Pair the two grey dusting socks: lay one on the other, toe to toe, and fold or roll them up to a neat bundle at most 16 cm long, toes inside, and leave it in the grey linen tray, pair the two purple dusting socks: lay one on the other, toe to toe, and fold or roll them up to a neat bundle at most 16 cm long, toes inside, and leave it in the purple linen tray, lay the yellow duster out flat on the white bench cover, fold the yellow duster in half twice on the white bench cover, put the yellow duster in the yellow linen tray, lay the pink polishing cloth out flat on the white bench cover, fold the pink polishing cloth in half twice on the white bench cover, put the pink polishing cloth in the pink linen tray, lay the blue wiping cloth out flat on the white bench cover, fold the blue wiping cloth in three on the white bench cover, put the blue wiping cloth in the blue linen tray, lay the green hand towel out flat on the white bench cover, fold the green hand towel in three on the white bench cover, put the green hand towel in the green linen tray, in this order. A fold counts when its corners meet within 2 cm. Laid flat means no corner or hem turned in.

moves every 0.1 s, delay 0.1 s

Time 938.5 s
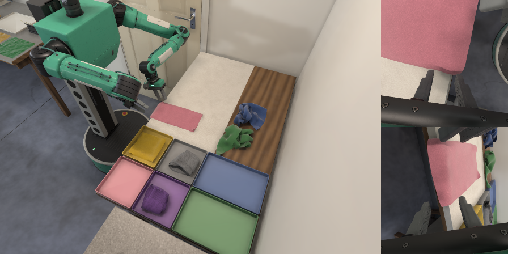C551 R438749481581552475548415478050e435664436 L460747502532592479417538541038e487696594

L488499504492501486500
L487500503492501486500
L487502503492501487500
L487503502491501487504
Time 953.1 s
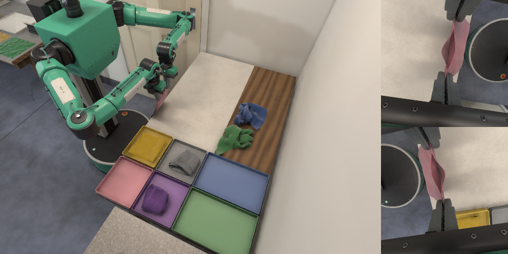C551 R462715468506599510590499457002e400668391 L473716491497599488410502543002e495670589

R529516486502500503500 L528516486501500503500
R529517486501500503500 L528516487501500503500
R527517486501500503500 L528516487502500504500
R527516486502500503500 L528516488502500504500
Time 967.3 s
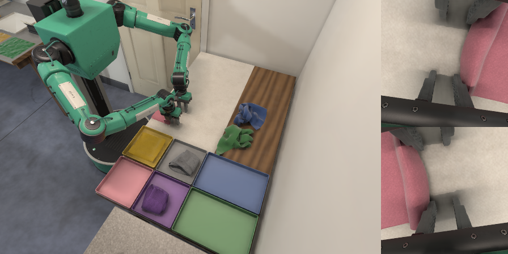C551 R482753459518598505589486458030e403683396 L493753482507598483410514542030e491686583

R498476500499500498503 L497476500499500498503
R488467505497500494500 L487468506497500494500
R478465511496500491503 L479465511495500490503
R467471517494500488500 L467470517494500488500
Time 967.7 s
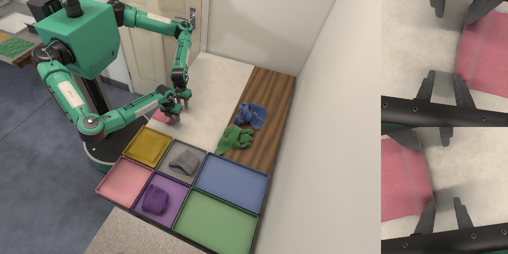C551 R481744459522598503589482458033e401680394 L492745482511598481411518542033e492682585

R460480520493500486504 L458479520494500486504e501495515
R455489522493500485500 L454490522493500485500e499502511
R454495521493500485504 L455497521493500485504
R454503521493500485500e497514503 L456504521493500485500
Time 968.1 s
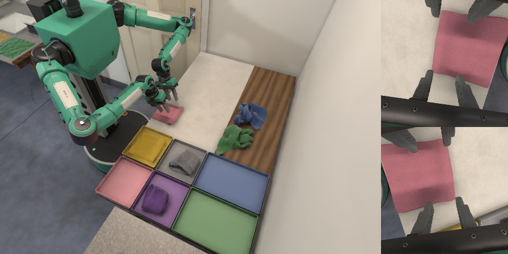C551 R466735467540591495583461461040e396678390 L476736490530591472417540539040e492680592

R456509520492500485503 L457507520493500485503
R460514519492500485500 L460512518493500485500
R466516516493500485503 L467516515493500485503
R472519513493500485500 L472520512493500484500
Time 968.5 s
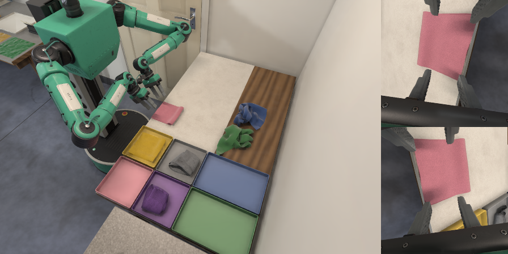C551 R448738475559579485572440466047e396687393 L459739498549579463428560534047e490690590

R477520511492500484500 L477521510493500483500
R483520508491500483500e504528519 L482521508492500482500e487527484
R488518506492500483500e504523518 L487519506492500483500
R494511504495500489500 L492512503495500489500
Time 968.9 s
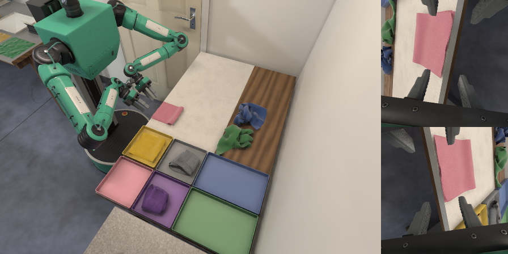C551 R437747479578559477553419475050e397702402 L448749503568558455447581525050e483705583

hold
hold
R499500500500500500500
hold
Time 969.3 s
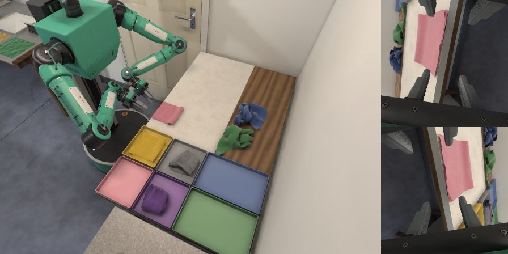C551 R436749480581553475548415477050e397704403 L447751503571552453452585522050e482707582

hold
R504492498503500506495 L504492498503500506495
R510484496506500512488 L509484496506500513488
R517479493507500516500 L516479492507500516500
